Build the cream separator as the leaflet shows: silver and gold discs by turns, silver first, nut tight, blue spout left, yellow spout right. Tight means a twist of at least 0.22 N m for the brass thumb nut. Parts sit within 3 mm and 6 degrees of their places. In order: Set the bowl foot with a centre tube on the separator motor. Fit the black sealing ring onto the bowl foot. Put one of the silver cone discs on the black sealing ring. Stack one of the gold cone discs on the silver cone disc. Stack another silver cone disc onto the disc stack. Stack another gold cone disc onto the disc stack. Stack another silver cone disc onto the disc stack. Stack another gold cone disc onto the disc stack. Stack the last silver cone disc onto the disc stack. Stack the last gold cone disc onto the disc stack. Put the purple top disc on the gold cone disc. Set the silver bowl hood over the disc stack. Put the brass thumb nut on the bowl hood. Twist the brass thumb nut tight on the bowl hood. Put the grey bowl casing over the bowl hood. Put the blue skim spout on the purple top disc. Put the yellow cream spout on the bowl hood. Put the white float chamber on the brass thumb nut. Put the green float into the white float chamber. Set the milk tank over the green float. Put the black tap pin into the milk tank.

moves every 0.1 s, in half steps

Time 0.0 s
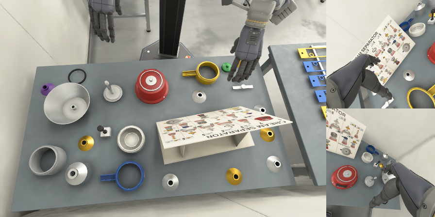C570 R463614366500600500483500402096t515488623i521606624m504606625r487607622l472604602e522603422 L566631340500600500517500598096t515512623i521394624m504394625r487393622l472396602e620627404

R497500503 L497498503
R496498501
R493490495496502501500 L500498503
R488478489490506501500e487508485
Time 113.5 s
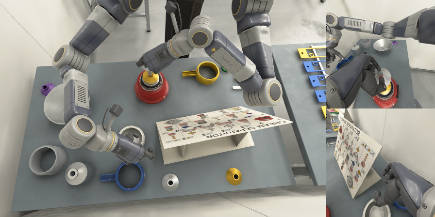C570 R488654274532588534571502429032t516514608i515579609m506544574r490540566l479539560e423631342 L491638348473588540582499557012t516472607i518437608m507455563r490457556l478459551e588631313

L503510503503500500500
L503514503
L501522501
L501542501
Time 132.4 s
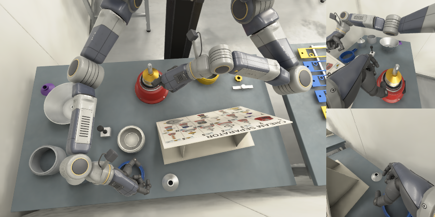C570 R489666248553577535550505414032t516514608i515579609m506544574r490540566l479539560e441629329 L505647336463581546578501562032t515485608i516421609m506457571r490459562l478460556e620633327

R539586460492522509500 L575530473499504499500r500500502l500500503
R543582461488522516500 L561532481499504499500l500500502
R547572463486522520500 L540524488499504499500r500500502l501500501
R559546476488522519500e518516500 L520514495r500500502l501500501
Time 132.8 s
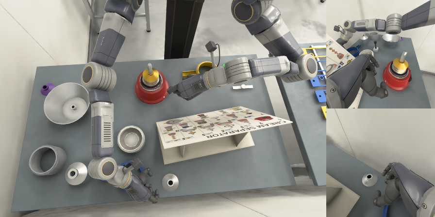C570 R499684238550584521535503406032t516514608i515579609m506544574r490540566l479539560e449634327 L519653332464581546580501560032t516486608i516421609m506457574r490459564l478460558e630637341

R571522493489520515500e504510502
R568504507492516509500 Ll500501501
R555498513497514505500 Lr500500501
R531496510
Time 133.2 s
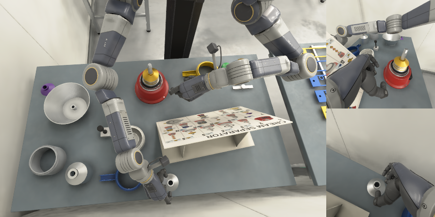C570 R512687238545589511522501403032t516514608i515579609m506544574r490540566l479539560e449635328 L519654331465581546580501559032t516486608i516421609m506457574r490459565l478461559e631637342

hold
R500498503
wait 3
R498498504
hold
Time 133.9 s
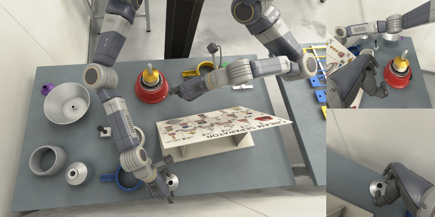C570 R514687238545589511522501402032t516514608i515579609m506544574r490540566l479539560e449636328 L519654331465581546580501560032t516486608i516421609m506457574r490459566l478461560e631637342

hold
hold
R500512503499500499500t501505498i501496498
R500526503497500497500
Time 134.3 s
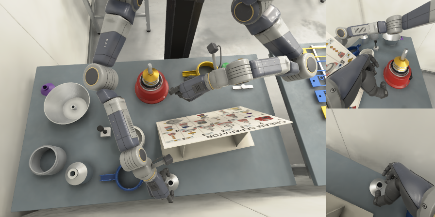C570 R514689238546588510522500402029t516517607i516577608m506544574r490540566l479539560e449636328 L519654331465581546580501560032t516486608i516421609m506457574r490459566l478461560e631637342

R500530503i501496499
R500524503t501505499i501495500
R500510503i500495500
R500502503t500503500i500495500
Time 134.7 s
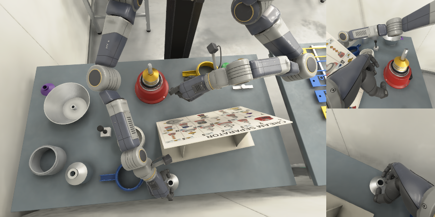C570 R514693238546588510522500402021t517522606i517571608m506544574r490540566l479539560e451639329 L519654331465581546580501560032t516486608i516421609m506457574r490459566l478461560e631637342

Ri500495500
Rt500501500i501495500
Rt501503500i501495500
Rt501504500i501495500
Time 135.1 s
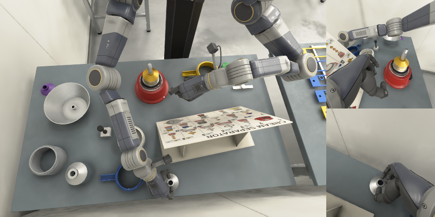C570 R514693238546588510522500402015t517524606i518565608m506544574r490540566l479539560e451639329 L519654331465581546580501560032t516486608i516421609m506457574r490459566l478461560e631637342

Rt500504500i500495500
Rt500504500i500495500
Rt500499500i500499500
Rt500502499i501497498m500500499r500500499l500500499
